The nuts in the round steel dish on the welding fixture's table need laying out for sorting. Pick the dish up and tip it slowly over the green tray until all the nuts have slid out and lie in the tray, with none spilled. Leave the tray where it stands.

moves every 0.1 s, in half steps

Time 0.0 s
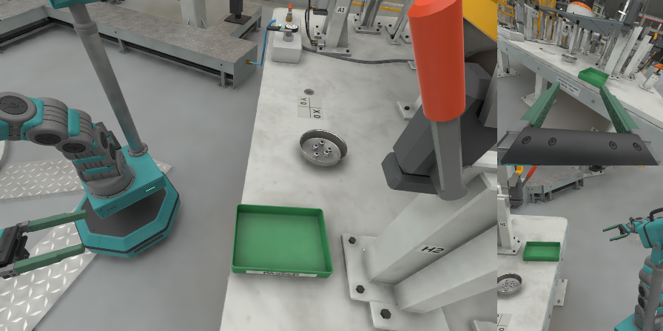C548 R426616307592508538539480410080e331594336

R502502504500500500460
R503500507497500500460
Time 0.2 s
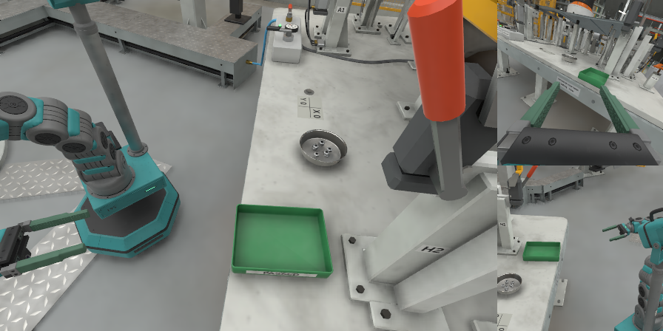C548 R426616307592508539539480410080e331594336

R511500513496498502460
R530498524491496506500
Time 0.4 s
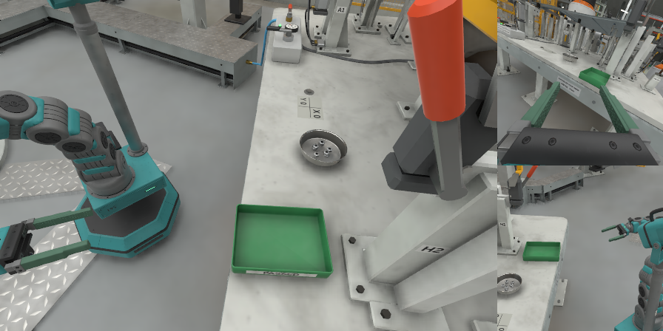C548 R428616309591510540541479411075e332593337

R548496537484496508500
R564496548480494510460
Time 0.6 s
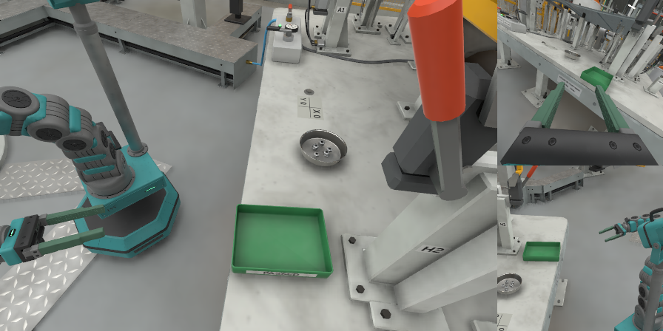C548 R435615314590516540543474414057e335589339

R574498558479492512466
R581500563476492513500
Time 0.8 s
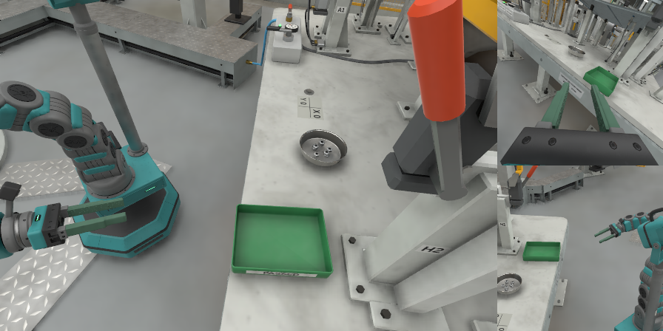C548 R443615320588524542548469418039e341584341

R581500563473494513500
R581500563473494513500
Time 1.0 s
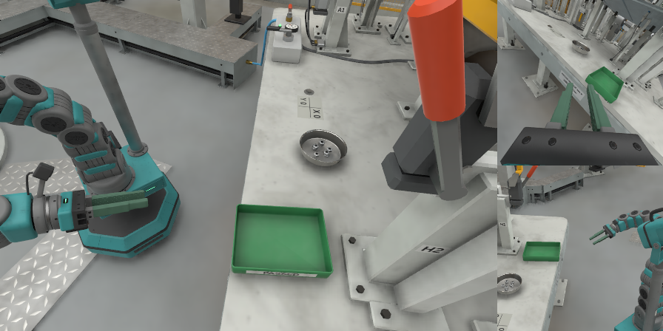C548 R453615327585533541552463423027e348578346

R581500563475492514500
R581502563475492514500
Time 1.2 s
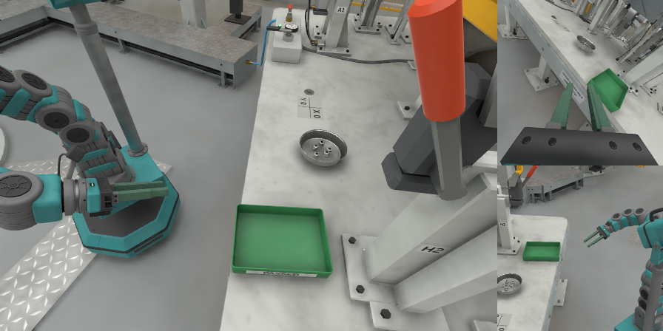C548 R462615334581541541557459428027e356572350

R582504564475492514500
R582504564476492513500
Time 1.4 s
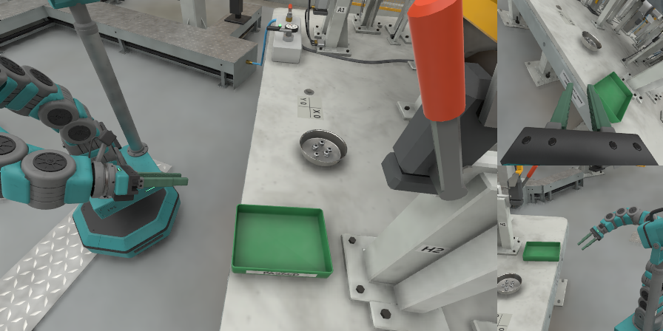C548 R471616341577550539562456435027e365567356

R582504561475492511500
R582504561475492511500
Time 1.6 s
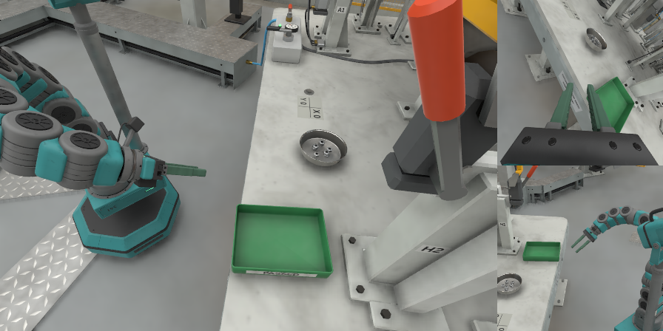C548 R480616347573557537566453441027e374563361

R583506562475492511500
R583506562475492511500
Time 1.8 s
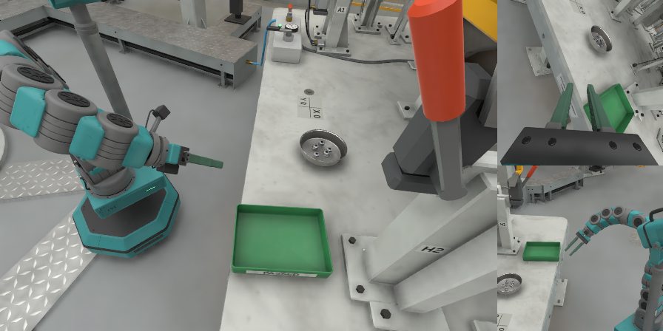C548 R489617354569564533570451448027e384559368

R582506561473492513500
R582506561476492513500
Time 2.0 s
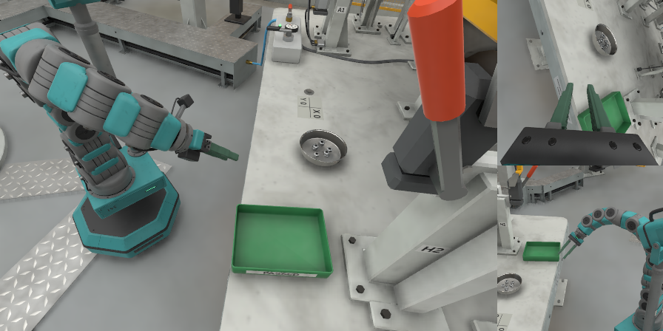C548 R498617360564571528574450456027e394557376

R582508561476492513500
R583510559475492511500
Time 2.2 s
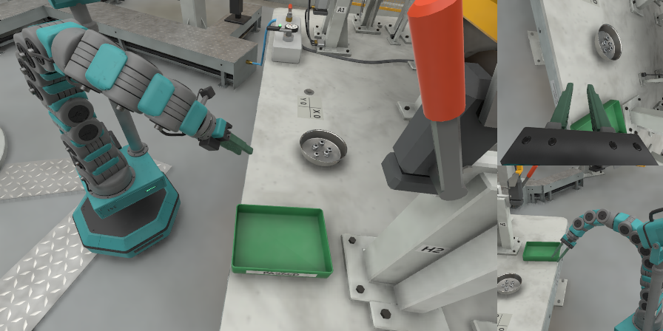C548 R507618367559577523579451463027e405556383

R585508560475492511500
R585510560475492511500
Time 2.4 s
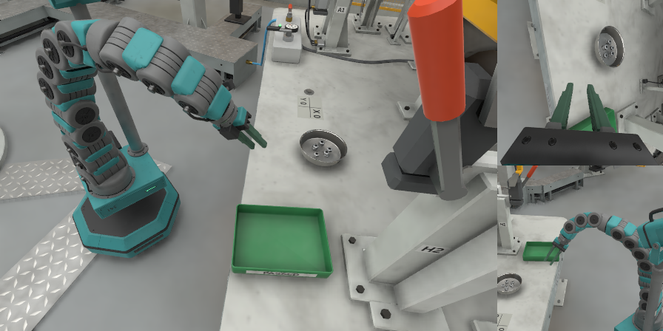C548 R516619373555582517582452470027e415557391

R583514559476490513500
R581512558477490511500
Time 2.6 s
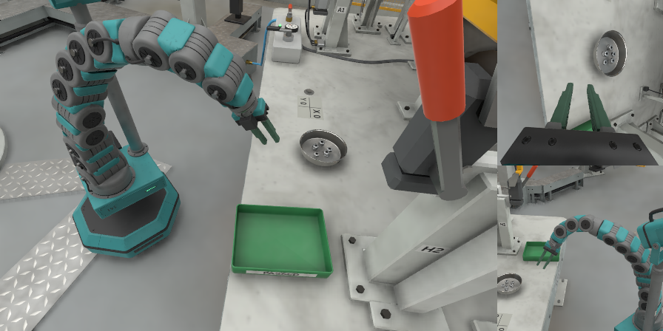C548 R525620380549586511586454478027e426560396

R581514555479490509500
R572514554479492509500e620562473
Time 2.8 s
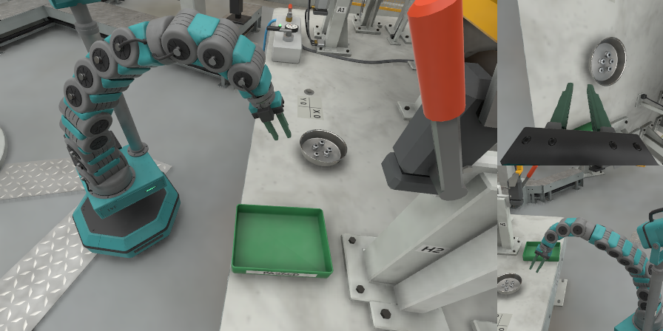C548 R534622386545589505589456485027e436564399

R563516545483492507500e617562463
R553514536487494505500e610564460
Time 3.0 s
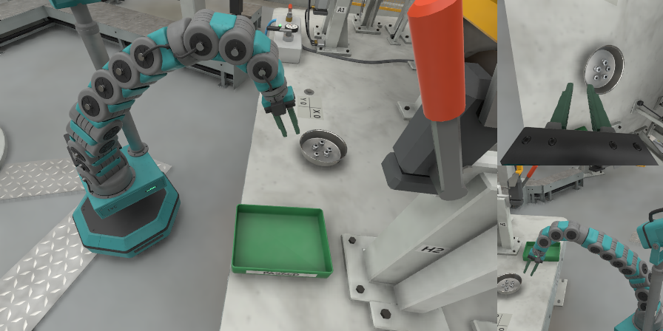C548 R540623391542591500590458490027e445568400

R536512521490498503500e592562460
R521506512494498501500e571550462
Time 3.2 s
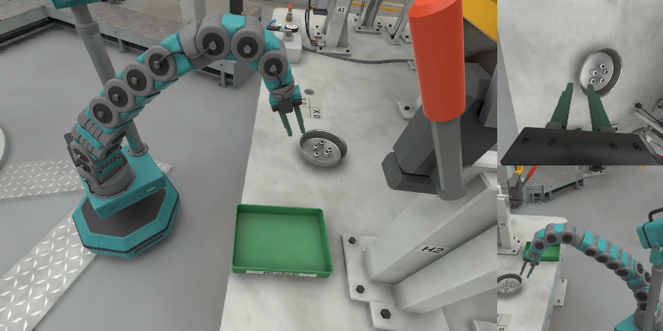C548 R544624392540591497591460492027e451572401

R508502506
hold
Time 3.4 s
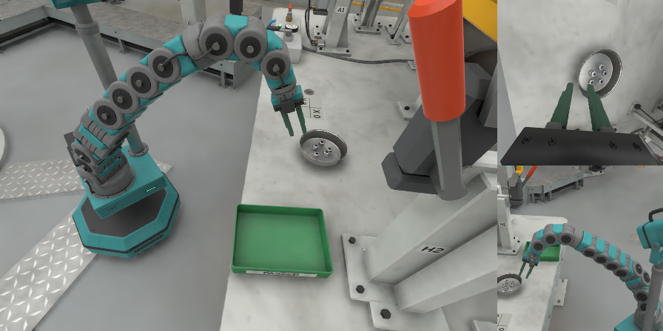C548 R545624392540592497591460493027e453573401

hold
hold
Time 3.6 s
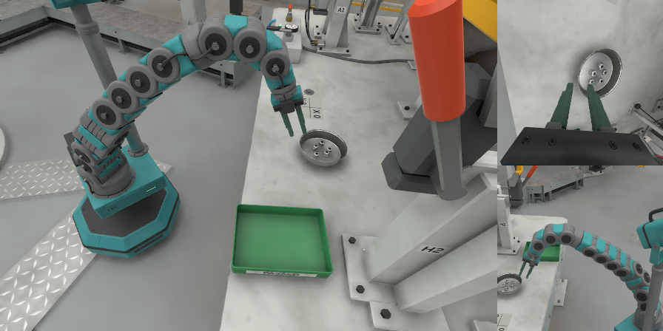C548 R545624392540591497591460493027e453573401

R499500504
hold
R497500508
hold
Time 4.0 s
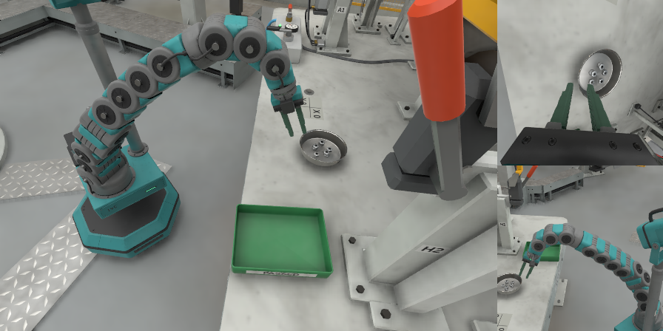C548 R544624393540591497591460492027e453573401

R500498507
hold
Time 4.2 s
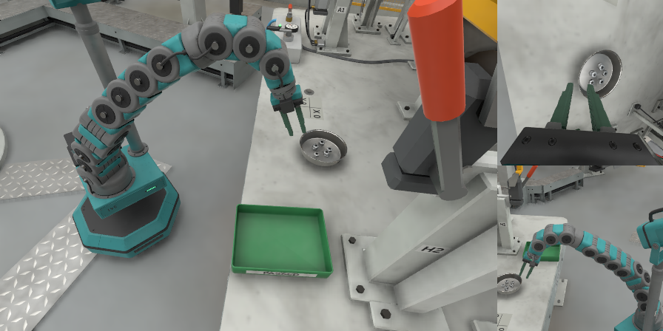C548 R544624393540591497591459493027e453573401

hold
R498502503
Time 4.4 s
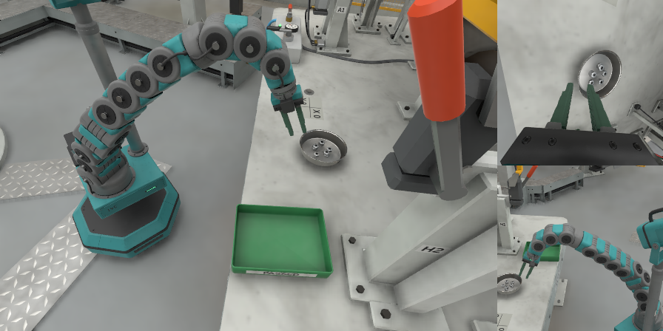C548 R545624393540591497591459493027e453573401

R505512503500498503500
R511526505500498507500
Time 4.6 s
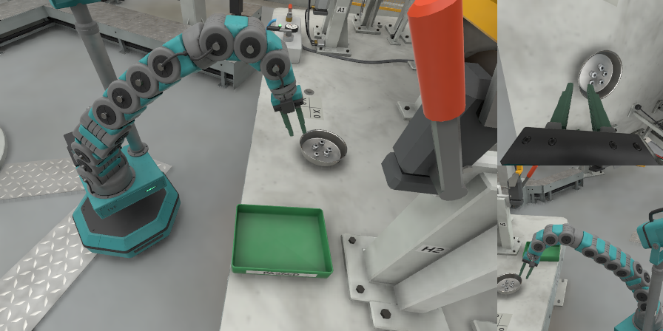C548 R545625393540592497591460493027e454574401

R516544502
R520552502500500503500
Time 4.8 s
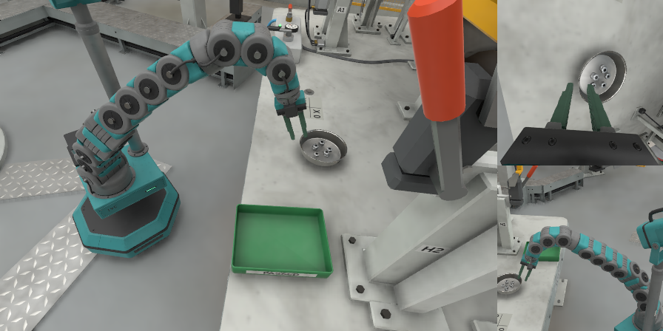C548 R547630393537593497593463493027e458577400

R517548504
R512540504
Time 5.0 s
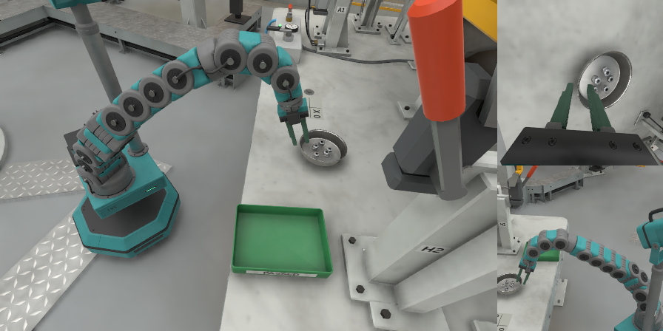C548 R549636393536593497593464493027e460580400

R508524503
R507514505
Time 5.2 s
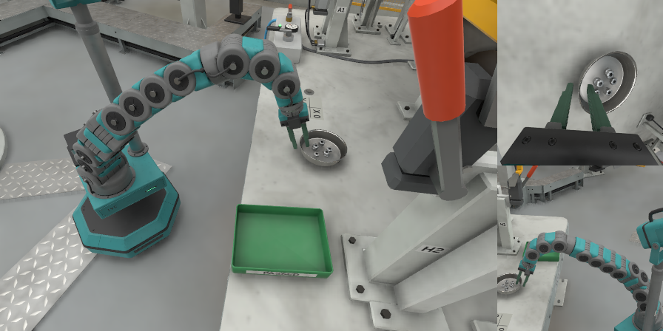C548 R550639393536593497593464493027e461581400

R502506504
hold
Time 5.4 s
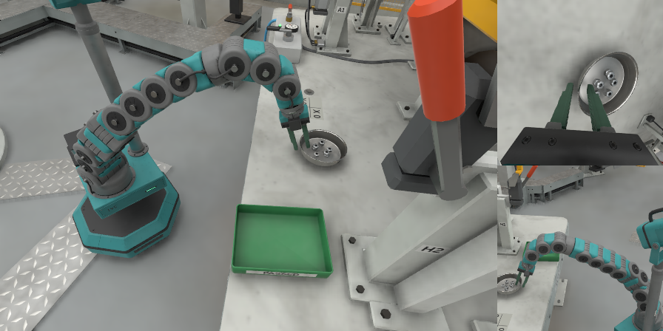C548 R551640393536593497593464493027e461581400

hold
R499498504500498500473
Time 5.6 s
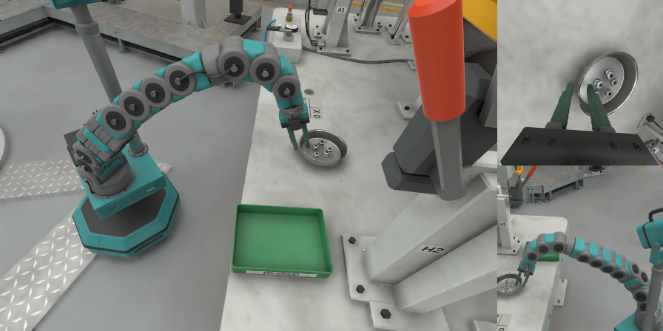C548 R551640393536593497593463493027e461581400

hold
hold
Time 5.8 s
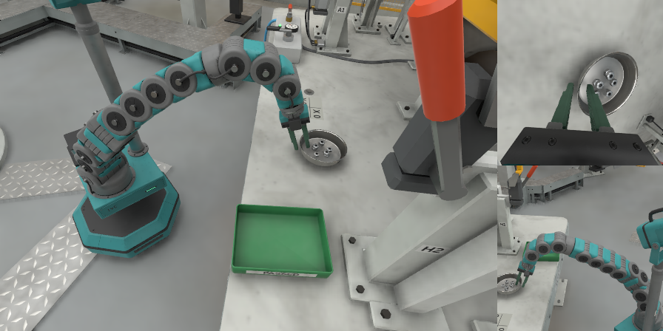C548 R551640393536593497593464493021e461581400

R498498503
hold
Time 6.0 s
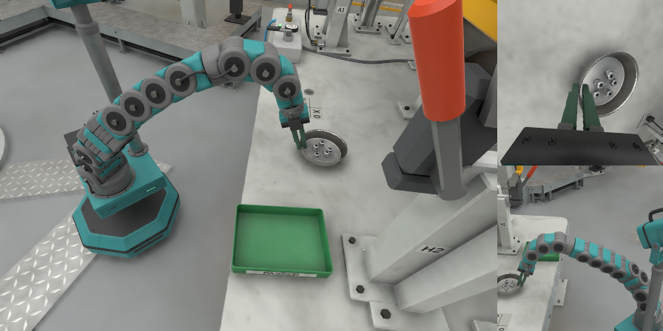C548 R551640393536593497593464493005e461581400

hold
hold
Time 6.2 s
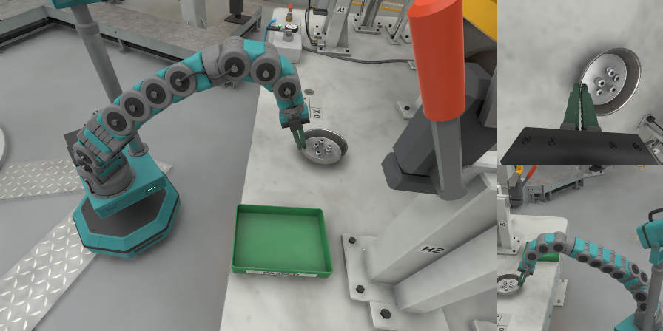C548 R551640393536593497593464493003e461581400

hold
hold
hold
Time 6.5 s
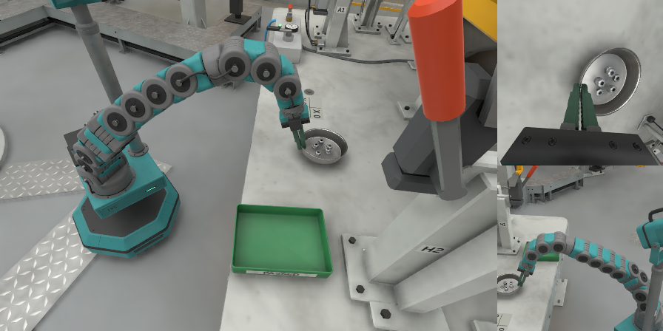C548 R551640393536593497593464493003e461581400

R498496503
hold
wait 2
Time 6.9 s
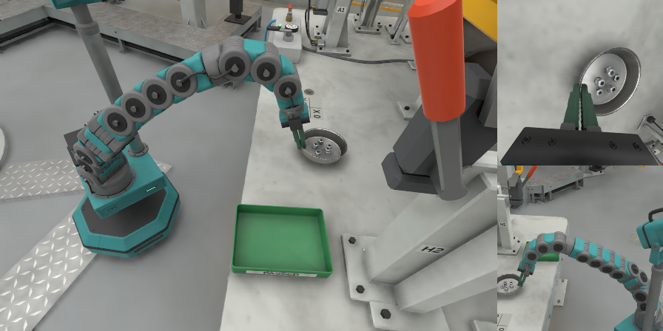C548 R551640393535593497593464493003e461581400

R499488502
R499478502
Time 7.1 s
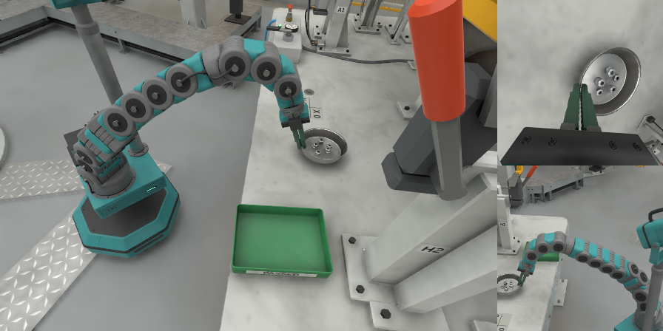C548 R551639393536593497593464493003e461581399

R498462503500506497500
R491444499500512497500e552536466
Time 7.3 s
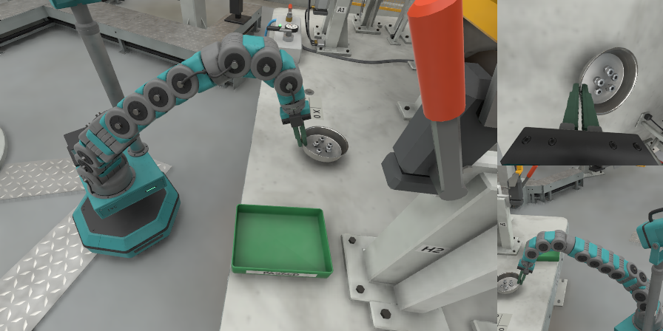C548 R551635393536593496593464492007e462581399

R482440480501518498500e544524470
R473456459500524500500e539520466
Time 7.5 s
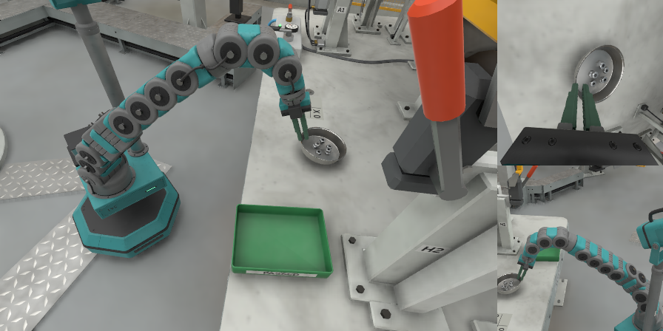C548 R549628391536593494592463485008e461578400

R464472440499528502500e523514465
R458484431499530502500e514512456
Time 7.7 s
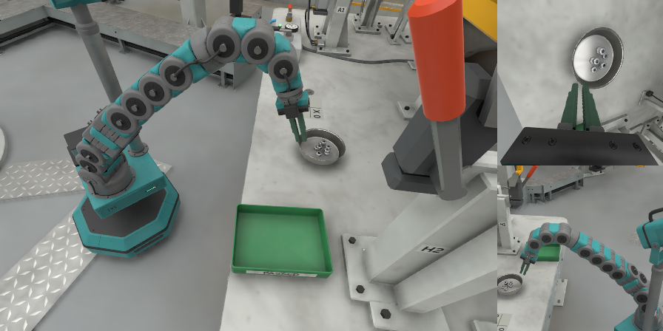C548 R545625384536593490590463475008e458574399

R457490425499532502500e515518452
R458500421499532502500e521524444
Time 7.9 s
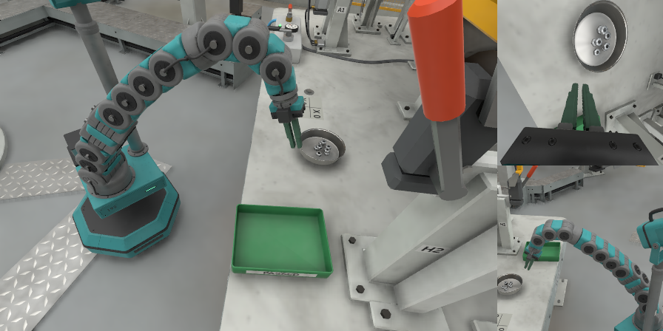C548 R540624375534593486586463465008e454571397

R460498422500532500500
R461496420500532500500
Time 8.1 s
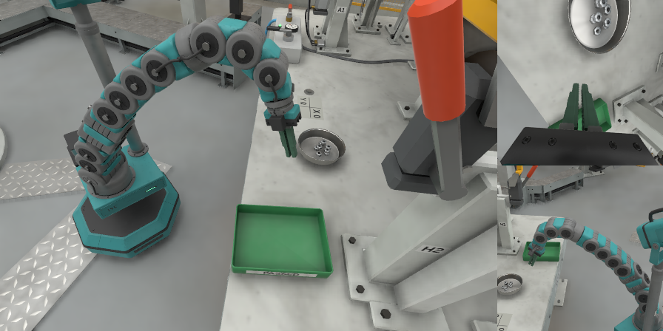C548 R536624366532593482581463454000e451569394

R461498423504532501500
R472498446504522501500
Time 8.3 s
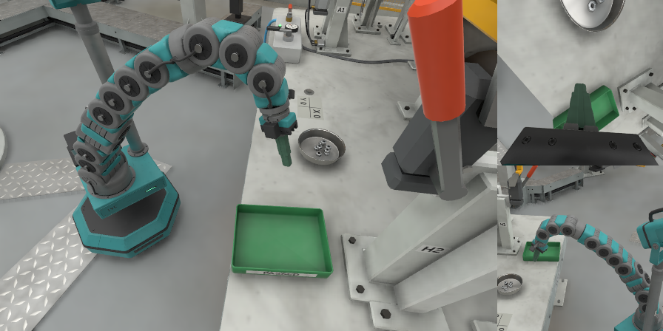C548 R532623357530593480575464444000e449568391

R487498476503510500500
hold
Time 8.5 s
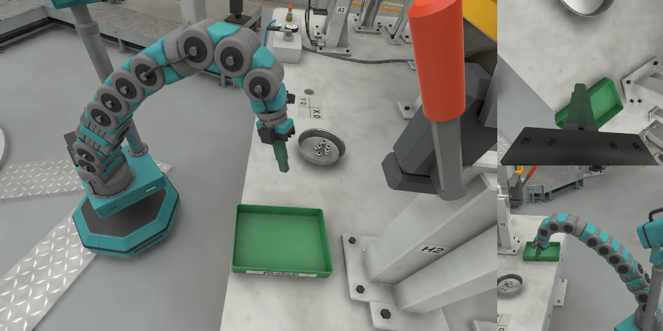C548 R530623354529594480572465440000e448568389

hold
R498502506500496500527
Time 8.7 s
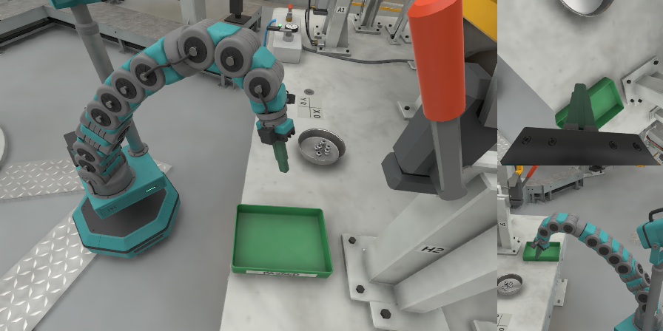C548 R530623354529594480572465440000e448568389

R501502516498492499500
R512498535498486499500
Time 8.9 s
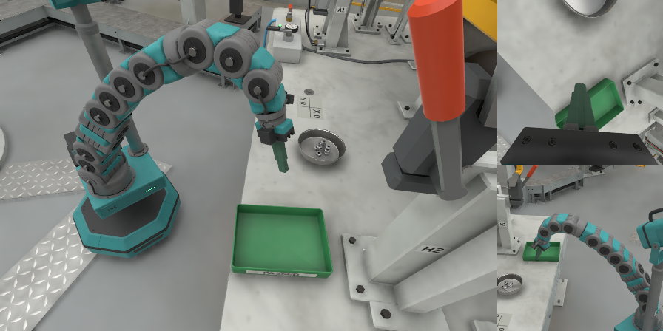C548 R530624355530593480573464442001e447568390

R519498553498478499500
R522500562500472497500
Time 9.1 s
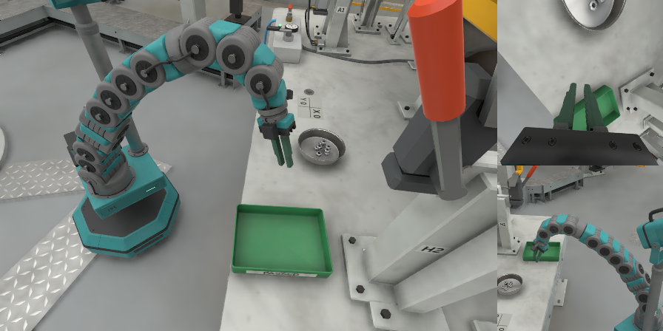C548 R532624361531593482578464449019e448568392

R523500571500470497500
R524500576497468498500
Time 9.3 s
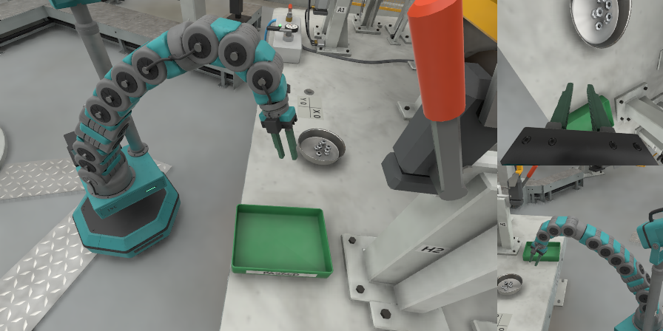C548 R535624368534593485583463458027e448568395

R524502576498468496500
R525500575498468496500
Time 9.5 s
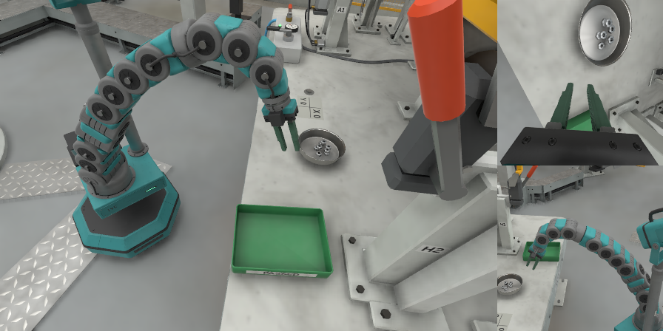C548 R538624376537592488587461469027e448568398

R524500573500468497500
R521500567500472497500
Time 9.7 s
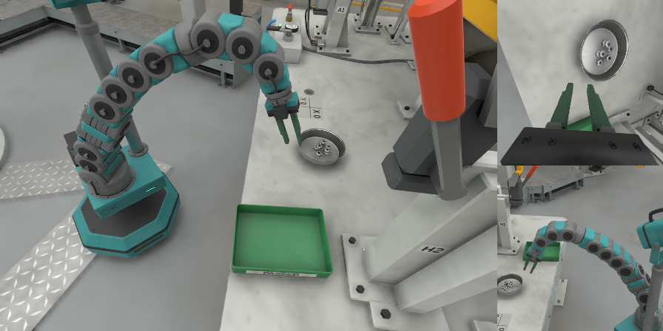C548 R540624384539592492590461480027e449568401

R517500559500476497500
R511500543498482499500
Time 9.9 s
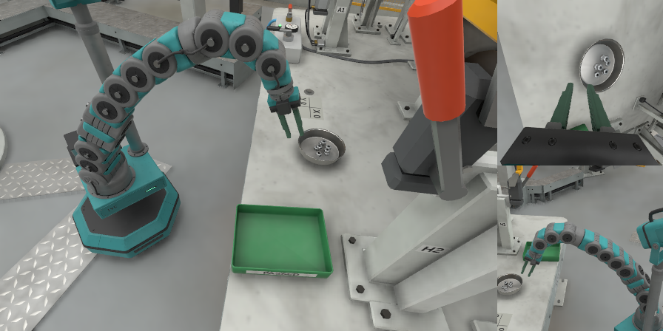C548 R542624391540592495591460489027e450569403

R507500525500488500500
R503500512
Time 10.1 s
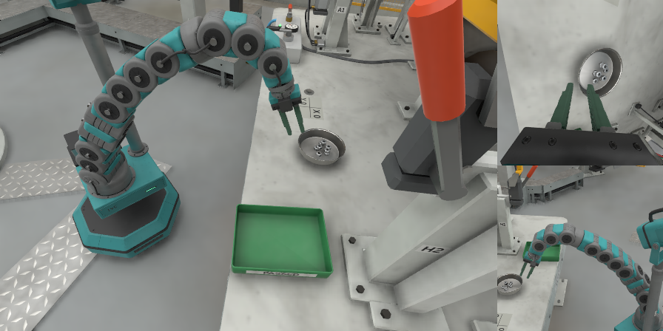C548 R543624394540592497591460493027e451570404

hold
hold
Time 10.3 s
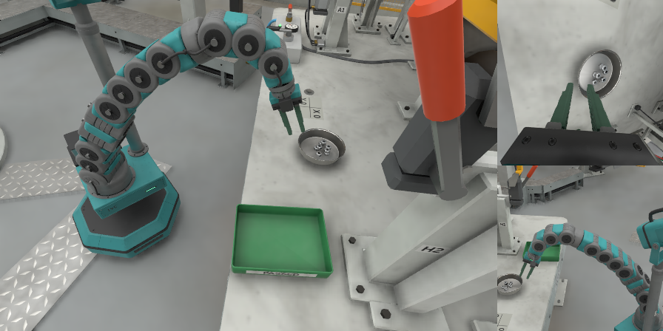C548 R544624394540592497591460493027e451570404

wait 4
R499500502
hold
hold
hold
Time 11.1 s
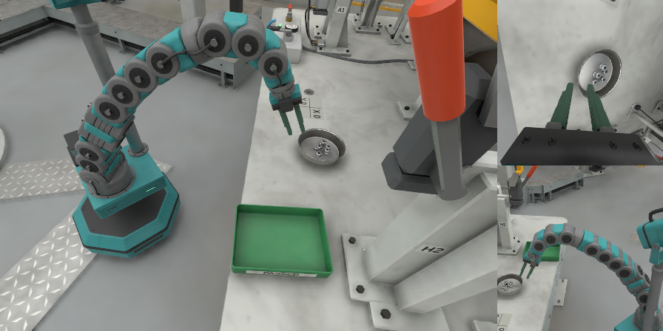C548 R544624394540592497591460493027e451570403

R503514502500500503500
R507532500501500506500
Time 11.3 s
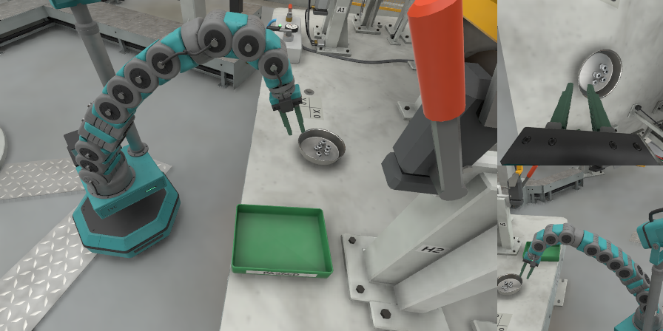C548 R544625394539592497592461493027e452570403

R514548500
R517552500500500503500
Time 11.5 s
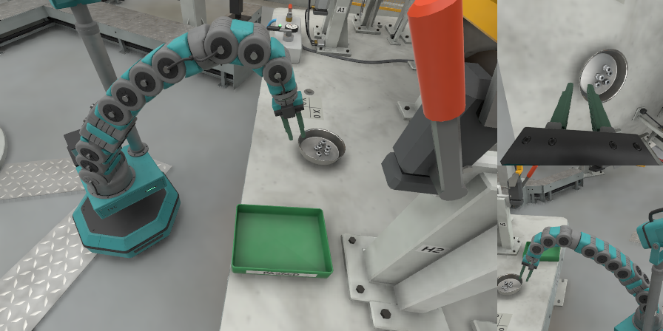C548 R546631393538593497592462493027e455573403

R516548502
R514538500
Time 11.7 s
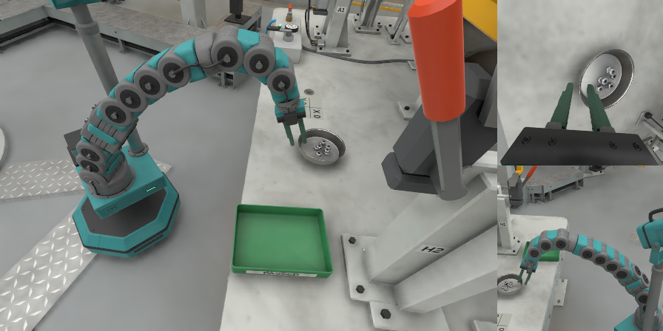C548 R548636393536593497593464493027e457575403

R509524501
R504516501
